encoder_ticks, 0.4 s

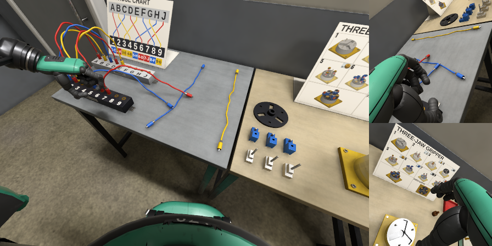R joints 70 124 -26 114 -78 88 -148, 297 -500 423, 1 0 -100, 86 -51 1, 96, tips 15 -12 123, 21 106 124, 4 106 125, -13 107 122, -28 104 102. L joints 42 87 -37 101 134 -67 -60, 432 319 165, -4 -27 -96, -43 87 -22, 14, tips 17 -26 107, 17 -67 108, 6 -44 74, -10 -40 66, -22 -39 59. Torso joints 251. Base. Head 5 48. Camera 127 7 473, 57 6 -82, 8 -100 -1
2847,3460,1754,3340,1166,3051,366,96,15,-12,123,21,106,124,4,106,125,-13,107,122,-28,104,102,2524,3039,1628,3197,3575,1290,1368,14,17,-26,107,17,-67,108,6,-44,74,-10,-40,66,-22,-39,59,251,0,0,2048,2102,2597

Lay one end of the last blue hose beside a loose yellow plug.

2849,3460,1750,3342,1164,3050,367,96,15,-12,123,21,106,124,4,106,125,-13,107,122,-28,104,102,2766,2871,1430,3192,3493,1159,1401,14,17,-27,107,17,-67,108,6,-43,74,-10,-40,66,-21,-39,58,252,0,0,2048,2102,2596
